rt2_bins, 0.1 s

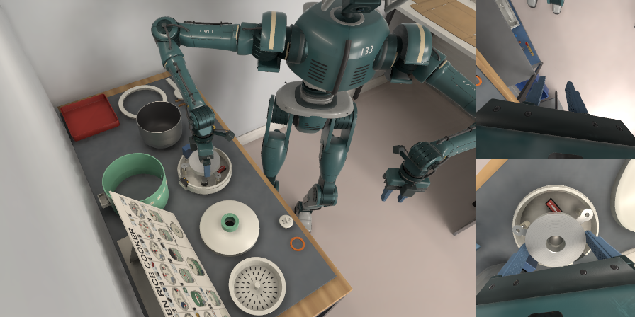R 292 -398 83, 0 0 -100, 96 29 0, 107. L 416 202 143, 0 0 -100, 0 100 0, 40. Base. Camera 1009 -274 1046, -61 -1 -79, -7 100 5

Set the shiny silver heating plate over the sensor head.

0 128 128 128 128 128 128 29 128 128 128 128 128 128 161 128 128 128
